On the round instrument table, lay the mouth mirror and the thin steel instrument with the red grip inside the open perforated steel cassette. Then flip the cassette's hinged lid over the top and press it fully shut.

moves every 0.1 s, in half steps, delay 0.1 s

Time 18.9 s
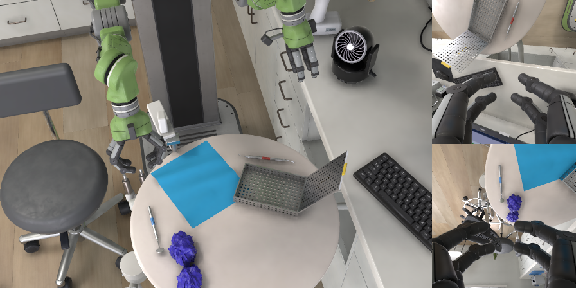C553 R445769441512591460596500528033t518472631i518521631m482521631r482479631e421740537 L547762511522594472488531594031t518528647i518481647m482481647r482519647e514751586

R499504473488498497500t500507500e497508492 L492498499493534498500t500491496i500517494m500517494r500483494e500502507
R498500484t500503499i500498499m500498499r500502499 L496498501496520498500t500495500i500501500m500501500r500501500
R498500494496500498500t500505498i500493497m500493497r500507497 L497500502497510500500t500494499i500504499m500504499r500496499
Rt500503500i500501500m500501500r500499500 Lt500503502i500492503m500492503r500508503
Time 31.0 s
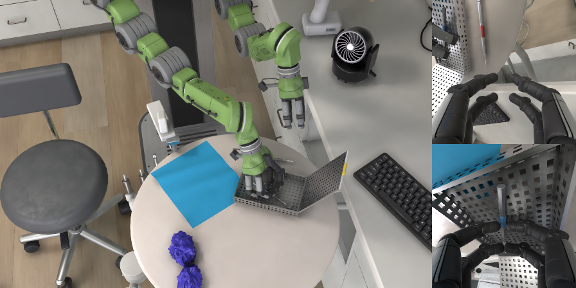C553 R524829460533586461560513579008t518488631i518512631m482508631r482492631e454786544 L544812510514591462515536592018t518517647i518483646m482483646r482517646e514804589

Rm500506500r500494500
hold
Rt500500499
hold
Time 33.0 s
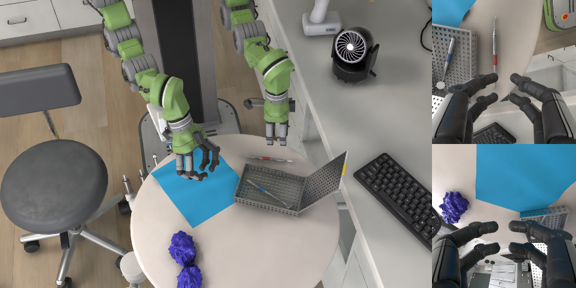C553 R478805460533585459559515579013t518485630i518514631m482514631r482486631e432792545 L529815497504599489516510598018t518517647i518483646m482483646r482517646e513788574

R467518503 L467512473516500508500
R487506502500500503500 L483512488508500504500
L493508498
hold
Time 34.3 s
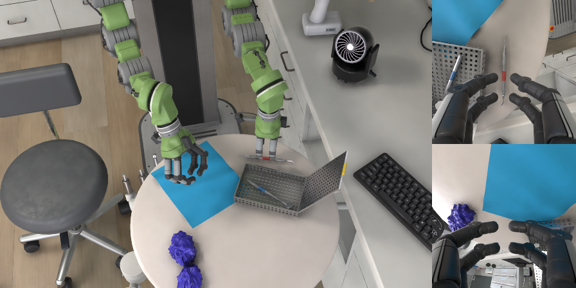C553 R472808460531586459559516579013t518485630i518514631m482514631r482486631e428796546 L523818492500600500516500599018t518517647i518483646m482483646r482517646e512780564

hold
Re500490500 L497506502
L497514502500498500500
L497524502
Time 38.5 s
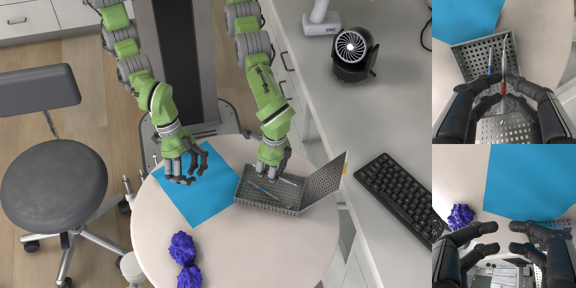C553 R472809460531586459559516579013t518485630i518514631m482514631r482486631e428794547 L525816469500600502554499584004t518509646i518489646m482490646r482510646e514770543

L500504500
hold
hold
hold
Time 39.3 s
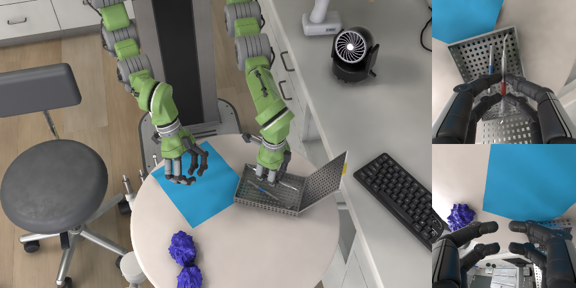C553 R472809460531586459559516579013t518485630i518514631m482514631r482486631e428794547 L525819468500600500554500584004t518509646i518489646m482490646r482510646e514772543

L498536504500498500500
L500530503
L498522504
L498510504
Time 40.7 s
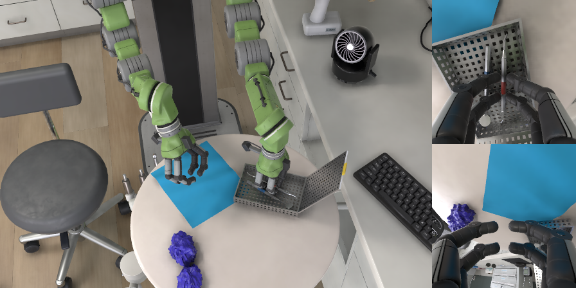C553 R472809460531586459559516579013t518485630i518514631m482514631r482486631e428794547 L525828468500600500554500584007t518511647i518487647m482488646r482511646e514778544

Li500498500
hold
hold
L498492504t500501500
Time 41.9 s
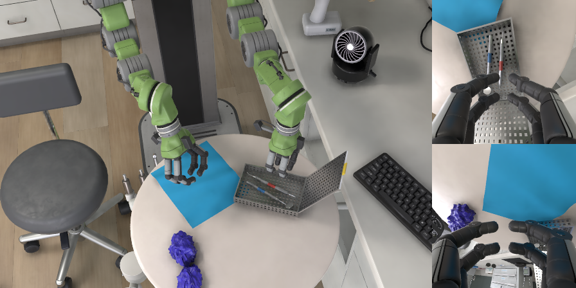C553 R472809460531586459559516579013t518485630i518514631m482514631r482486631e428794547 L533810470493599486549516586013t518514647i518485647m482486646r482514646e519774548

R528480511507494502500 L566456520469488516500
R550474517512486506500 L564456519469488516500
R571474521516482508500 L564456519469488516500
R584486524517478510500 L564456519468486514500
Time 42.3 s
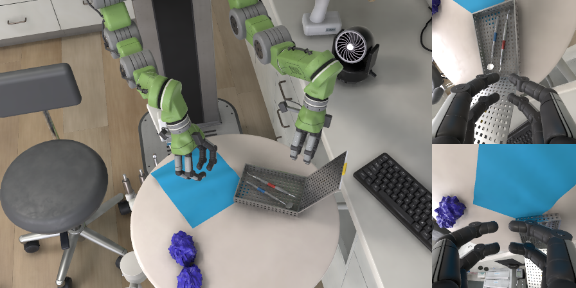C553 R480805462531589468553512584013t518485630i518514631m482514631r482486631e431788545 L547800473483591463537541583013t518514647i518485647m482486646r482514646e529780557

R588504526518476511500 L564458519468486511500
R585524526517478512500 L565458516468488511500
R577540525516480511500 L567462512470490510500
R563554520512482509500 L577470502478492507500
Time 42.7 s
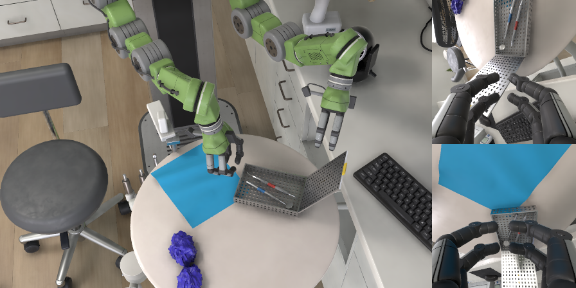C553 R499808468526595485537504593013t518485630i518514631m482514631r482486631e443775540 L562791475480578441525562574013t518514647i518485647m482486646r482514646e538784565

R546558515508486507500 L584480492486494505500
R527558509504492502500 L580494477
R509552506 L568510461497500500500
R500544503 L543524447
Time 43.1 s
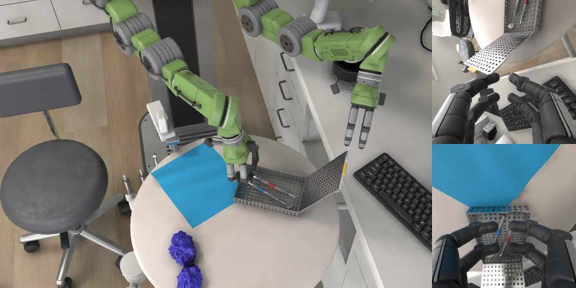C553 R509820471523597493529500596013t518485630i518514631m482514631r482486631e450771538 L580788471479572434520569569013t518514647i518485647m482486646r482514646e548781566

R497534502500500500500 L514536442
R496520501 L494540442
R496510501 L485538446
L484528462
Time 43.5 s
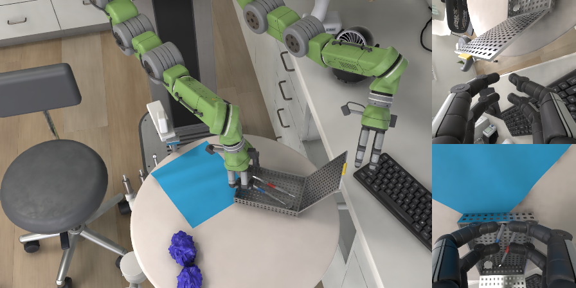C553 R509826470523597493529500596013t518485630i518514630m482514631r482486631e450776538 L584796459479572434520570569013t518514647i518485647m482486646r482514646e551774560

Rt500500501 L486518475
L492510489
hold
Rt500500501i500501501
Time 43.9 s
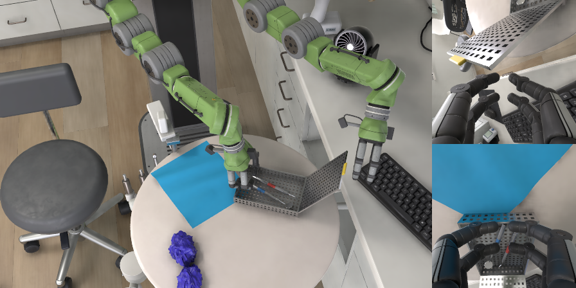C553 R509826470523597493529500596012t518486630i518514630m482514631r482486631e450776538 L582800454480572434521570569013t518514647i518485647m482486646r482514646e550773556

hold
hold
L496498501
L492496503
Ri500501501 L488494504
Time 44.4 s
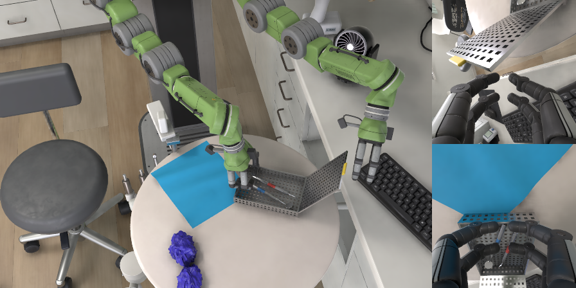C553 R509826470523597493529500596012t518486630i518514630m482514631r482486631e450776538 L582800454480572433521570569013t518514647i518485647m482486646r482514646e550773556

L478488507
Ri500502501 L466480511
Rt500499502 L451474515
L439466519
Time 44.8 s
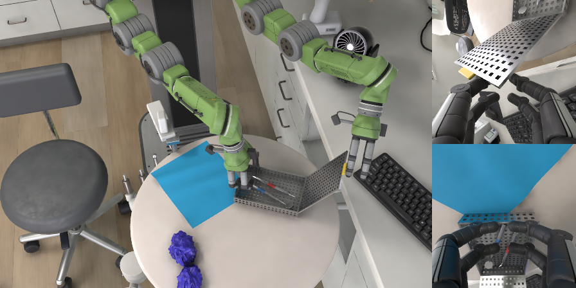C553 R509826470523597493529500596012t518486630i518514630m482514631r482486631e450776538 L577797455480572433520570569013t518514647i518485647m482486646r482514646e548776557

Re500498497 L427466520e465530504
Ri500501502 L418468524502500499500
L413476524507500500500
L410486523515500496500
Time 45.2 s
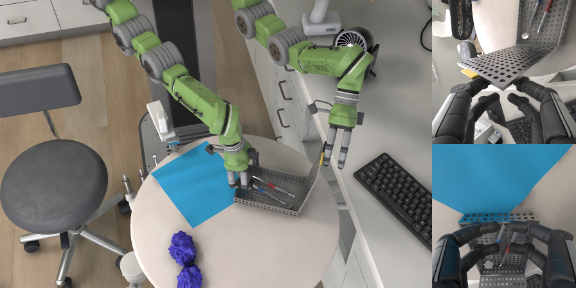C553 R509826470523597493529500596012t518486631i518515631m482514631r482486631e450775538 L561790460481572433521569569013t518514647i518485647m482486646r482514646e540783559

L410500520521502494500i500501499
Rt500498501 L418510517528502494500
R494498505 L425520514532500493500
R485484506i500502501 L433526511531500491500i500499500
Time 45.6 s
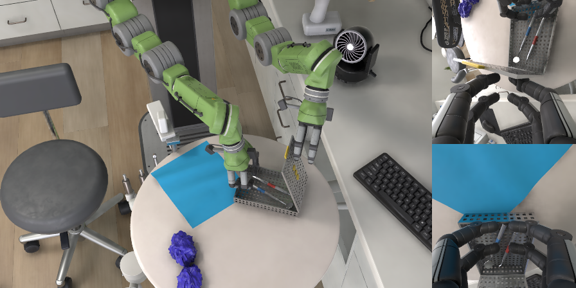C553 R508826470523597493529500596013t518486631i518514631m482514631r482486631e450775538 L543791464484583446523556579012t518514647i518486646m482486646r482514646e530783558

R469464509 L440532510528502491500
R451440515t500501499i500500499 L446534511527502492500t500501500
R432434514i500499499 L452540509527500492500
R420434503501500502500 L456546508527500492500
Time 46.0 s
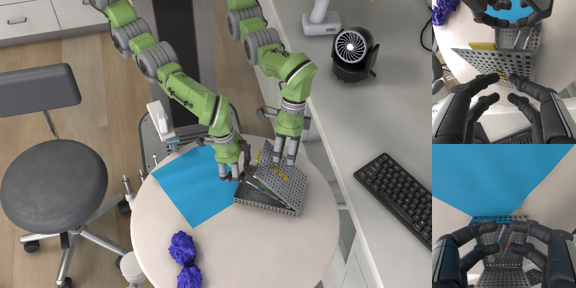C553 R501817472523597493529500596015t518485631i518515631m482514631r482486631e447776540 L532799467490593465527537589013t518514647i518485646m482486646r482514646e521779555

R411446492504500505500 L461550505527500492500
R404454482503498508500 L467554503527500492500
R403466478 L474556502527500492500
R406480478502500506500 L480554500524500492500
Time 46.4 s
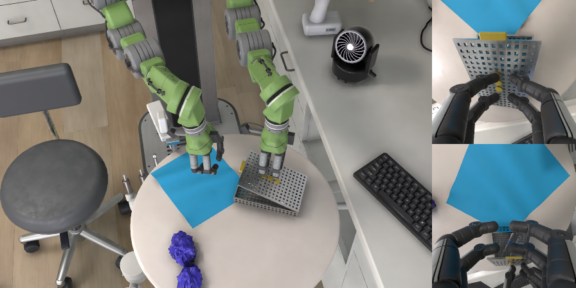C553 R482806470521598493528500596014t518485631i518515631m482514631r482486631e438772540 L524811468495599485528516595014t518515647i518485646m482486646r482514646e515776550

R418494482502500506500 L486548501520500493500
R442502489 L491538502514500495500
R466506495502500503500 L495526504508500497500
L497516502504500499500
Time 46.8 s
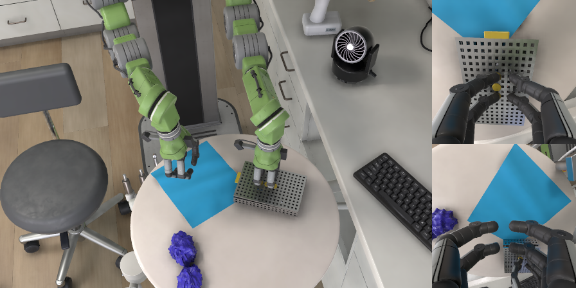C553 R467806466519598494528500596014t518485631i518515631m482514631r482486631e430770538 L522821468500600499529501596014t518515647i518485646m482486646r482514646e512773545

L500508503
R500498503 Lt500499500
Lr500501500
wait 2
Rt500495500i500505500m500506500r500494500 L500496503t500506500i500494500m500493500r500507500
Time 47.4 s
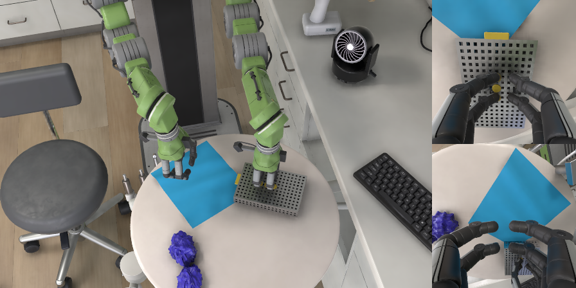C553 R466806466518598495529500596014t518485631i518515631m482514631r482486631e430769538 L521822468500600500529500596013t518515646i518485646m482486646r482514646e512772544

Rt500489500i500511500m500511500r500488500 L499482506t500514500i500488500m500485500r500512500
Rt500485500i500515499m500515500r500485500 L504460515496500498500t500517500i500485500m500482500r500515500
L506448528490500497500t500510500m500489500
Ri500506500 L510448550482500496500t500503500m500496500
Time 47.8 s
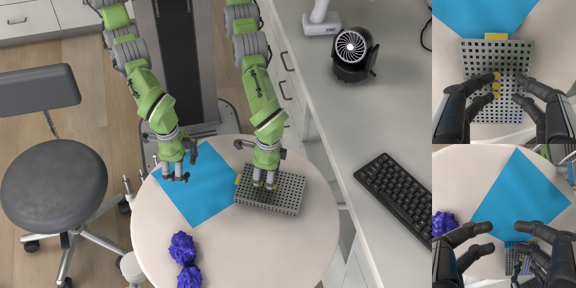C553 R466806466518598495529499596033t518475631i518524631m482524631r482476631e430769538 L522818468500600499529501596036t518527647i518475646m482473646r482525646e512771545

L514454572476498495500
L518460584474498495500
L521462587472498493500
L520466586472496493500
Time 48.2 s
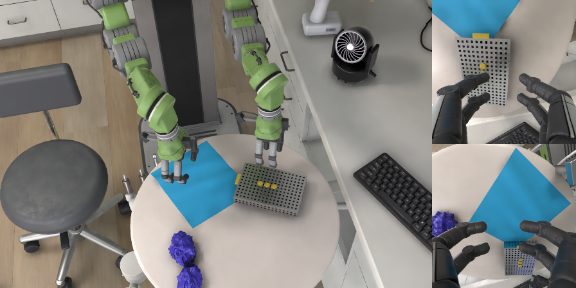C553 R466806466518598495528499596045t518469631i518530631m482530631r482470631e430769538 L525808481504598481528517594045t518531647i518469646m482469646r482531646e512780562

L516468581475496494500
L513474563482496496500
L510482543489498498500
L504492522
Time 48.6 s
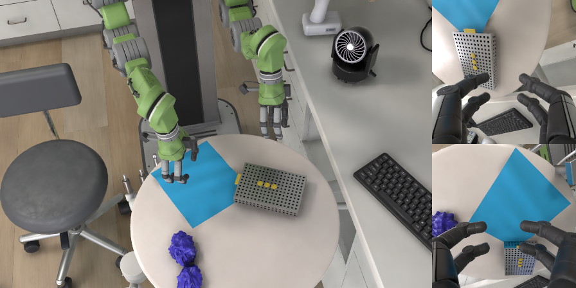C553 R466806466518598495529499596045t518469631i518530631m482530631r482470631e430769538 L529801497509592463527534590045t518531647i518469646m482469646r482531646e511790581

L500498507500500500500
hold
hold
hold
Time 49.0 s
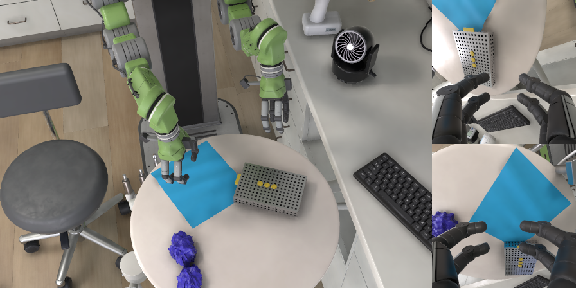C553 R466806466518598495529500596045t518469631i518530631m482530631r482470631e430769538 L530801499509591461527536589045t518531647i518469646m482469646r482531646e511791583

hold
hold
R498498504
hold
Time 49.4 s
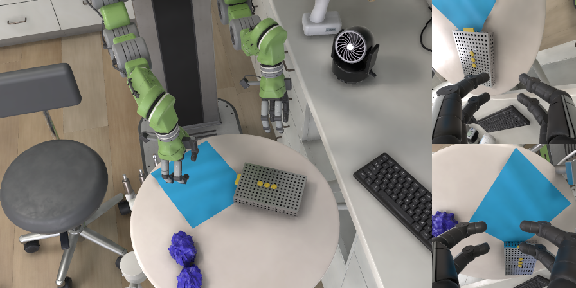C553 R466806466518598495529500596045t518469631i518530631m482530631r482470631e430769538 L530800499509592461527536589045t518531647i518469646m482469646r482531646e511791583

hold
hold
hold
hold
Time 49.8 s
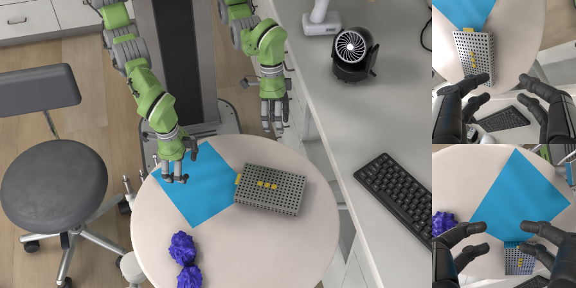C553 R466806466518598495529500596045t518469631i518530631m482530631r482470631e430769538 L530800499509592461527536590045t518531647i518469646m482469646r482531646e511791583

hold
hold
hold
hold
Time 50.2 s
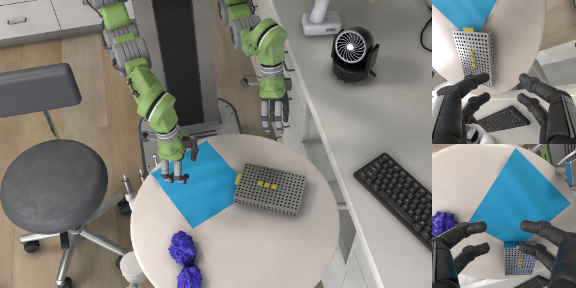C553 R466806466518598495529500596045t518469631i518530631m482530631r482470631e430769538 L530800499509592461527536589045t518531647i518469646m482469646r482531646e511791583

done
